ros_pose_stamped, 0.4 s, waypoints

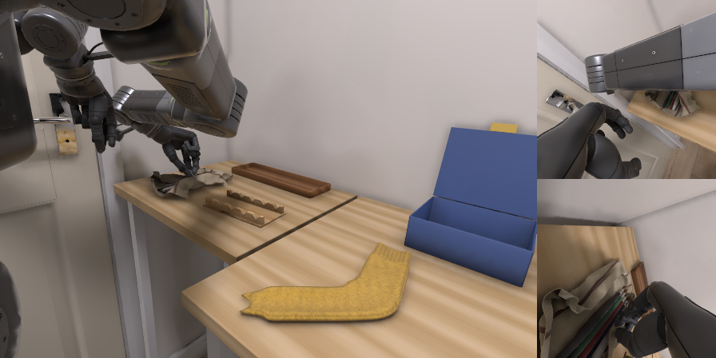R 553 -261 46, -36 -43 -83, 77 -64 0, 0, tips 16 34 124, 23 47 125, 6 44 124, -10 43 56, -22 42 51. L 410 -97 152, 0 0 -100, -100 -4 0, 38, tips 15 -21 124, 23 -73 125, 6 -73 125, -10 -41 66, -21 -39 59. Base. Camera -242 -285 273, 93 -22 -30, -22 -97 3
right_pose: {position: {x: 0.5528, y: -0.2612, z: 0.0456}, orientation: {x: 0.866, y: 0.406, z: -0.265, w: 0.124}}
right_gripper: {position: 0.0000}
right_thumb: {thumb_x: 0.0160, thumb_y: 0.0341, thumb_z: 0.1236}
right_index: {index_x: 0.0232, index_y: 0.0468, index_z: 0.1246}
right_middle: {middle_x: 0.0060, middle_y: 0.0442, middle_z: 0.1239}
right_ring: {ring_x: -0.0104, ring_y: 0.0426, ring_z: 0.0556}
right_little: {little_x: -0.0220, little_y: 0.0418, little_z: 0.0510}
left_pose: {position: {x: 0.4099, y: -0.0970, z: 0.1517}, orientation: {x: 0.721, y: -0.693, z: 0.000, w: 0.001}}
left_gripper: {position: 0.0378}
left_thumb: {thumb_x: 0.0153, thumb_y: -0.0207, thumb_z: 0.1240}
left_index: {index_x: 0.0234, index_y: -0.0734, index_z: 0.1254}
left_middle: {middle_x: 0.0062, middle_y: -0.0734, middle_z: 0.1252}
left_ring: {ring_x: -0.0098, ring_y: -0.0406, ring_z: 0.0659}
left_little: {little_x: -0.0213, little_y: -0.0393, little_z: 0.0594}
base: {forward: 0.0000, left: 0.0000, turn_left: 0.000}

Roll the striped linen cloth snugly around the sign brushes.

right_pose: {position: {x: 0.5553, y: -0.2596, z: 0.0442}, orientation: {x: 0.862, y: 0.408, z: -0.271, w: 0.130}}
right_thumb: {thumb_x: 0.0159, thumb_y: 0.0466, thumb_z: 0.1196}
right_index: {index_x: 0.0209, index_y: 0.0396, index_z: 0.1220}
right_middle: {middle_x: 0.0054, middle_y: 0.0401, middle_z: 0.1215}
right_ring: {ring_x: -0.0107, ring_y: 0.0429, ring_z: 0.0552}
right_little: {little_x: -0.0215, little_y: 0.0416, little_z: 0.0513}
left_pose: {position: {x: 0.4096, y: -0.0973, z: 0.1518}, orientation: {x: 0.721, y: -0.693, z: 0.000, w: 0.001}}
left_gripper: {position: 0.0375}
left_thumb: {thumb_x: 0.0151, thumb_y: -0.0213, thumb_z: 0.1244}
left_middle: {middle_x: 0.0058, middle_y: -0.0726, middle_z: 0.1255}
left_ring: {ring_x: -0.0099, ring_y: -0.0407, ring_z: 0.0652}
left_little: {little_x: -0.0207, little_y: -0.0395, little_z: 0.0594}
base: {forward: 0.0001, left: 0.0000, turn_left: 0.000}
